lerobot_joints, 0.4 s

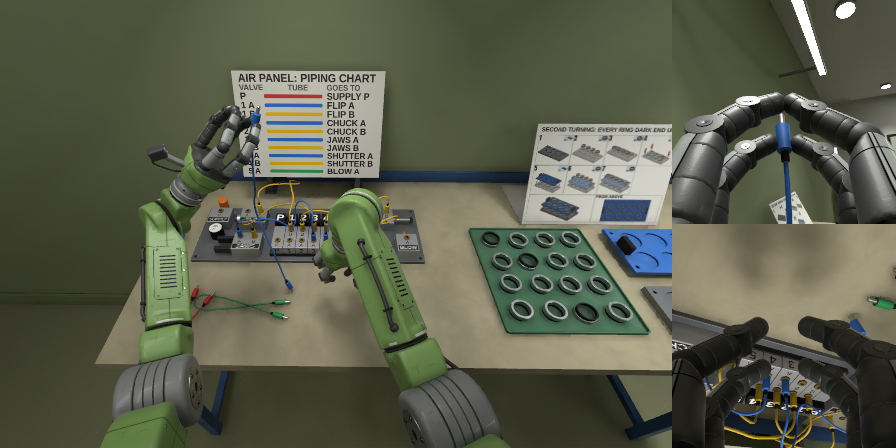R joints -22 -4 67 52 41 -120 -51, 570 -2 125, 29 12 -95, -40 92 0, 21, tips 19 -19 147, 18 18 147, -18 19 146, -18 -19 147. L joints 15 11 41 56 158 -90 33, 611 154 473, 23 -68 69, -93 -37 -6, 0, tips 18 6 146, 18 -6 146, -18 -12 146, -18 13 146. Torso joints 773. Base. Head 0 46. Camera 115 1 741, 70 0 -72, 0 -100 0
{"right_j1.pos": -21.6, "right_j2.pos": -3.8, "right_j3.pos": 67.2, "right_j4.pos": 51.7, "right_j5.pos": 41.0, "right_j6.pos": -119.5, "right_j7.pos": -51.2, "right_grip.pos": 17, "right_thumb_x.pos": 18.6, "right_thumb_y.pos": -18.5, "right_thumb_z.pos": 146.6, "right_index_x.pos": 18.4, "right_index_y.pos": 18.5, "right_index_z.pos": 146.6, "right_middle_x.pos": -18.4, "right_middle_y.pos": 18.8, "right_middle_z.pos": 146.5, "right_ring_x.pos": -18.4, "right_ring_y.pos": -18.7, "right_ring_z.pos": 146.5, "left_j1.pos": 15.1, "left_j2.pos": 11.2, "left_j3.pos": 40.8, "left_j4.pos": 56.2, "left_j5.pos": 158.5, "left_j6.pos": -89.8, "left_j7.pos": 32.6, "left_grip.pos": 0, "left_thumb_x.pos": 18.3, "left_thumb_y.pos": 6.0, "left_thumb_z.pos": 145.8, "left_index_x.pos": 18.4, "left_index_y.pos": -6.5, "left_index_z.pos": 145.9, "left_middle_x.pos": -18.4, "left_middle_y.pos": -11.5, "left_middle_z.pos": 146.5, "left_ring_x.pos": -18.4, "left_ring_y.pos": 12.9, "left_ring_z.pos": 146.5, "t1.pos": 773.0, "forward.pos": 0.0, "left.pos": 0.0, "turn_left.pos": 0.0, "pan.pos": 0.0, "tilt.pos": 45.7}

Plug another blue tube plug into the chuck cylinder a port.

{"right_j1.pos": -23.0, "right_j2.pos": -1.5, "right_j3.pos": 61.7, "right_j4.pos": 50.6, "right_j5.pos": 42.0, "right_j6.pos": -115.8, "right_j7.pos": -63.2, "right_grip.pos": 16, "right_thumb_x.pos": 18.6, "right_thumb_y.pos": -18.6, "right_thumb_z.pos": 146.6, "right_index_x.pos": 18.4, "right_index_y.pos": 18.1, "right_index_z.pos": 146.6, "right_middle_x.pos": -18.4, "right_middle_y.pos": 18.9, "right_middle_z.pos": 146.4, "right_ring_x.pos": -18.4, "right_ring_y.pos": -18.8, "right_ring_z.pos": 146.5, "left_j1.pos": 15.1, "left_j2.pos": 11.2, "left_j3.pos": 40.8, "left_j4.pos": 56.2, "left_j5.pos": 158.5, "left_j6.pos": -89.8, "left_j7.pos": 32.6, "left_grip.pos": 0, "left_thumb_x.pos": 18.3, "left_thumb_y.pos": 2.6, "left_thumb_z.pos": 144.2, "left_index_x.pos": 18.4, "left_index_y.pos": -1.9, "left_index_z.pos": 144.0, "left_middle_x.pos": -18.4, "left_middle_y.pos": -4.4, "left_middle_z.pos": 144.0, "left_ring_x.pos": -18.4, "left_ring_y.pos": 5.4, "left_ring_z.pos": 143.6, "t1.pos": 773.0, "forward.pos": 0.0, "left.pos": 0.0, "turn_left.pos": 0.0, "pan.pos": 0.0, "tilt.pos": 45.8}
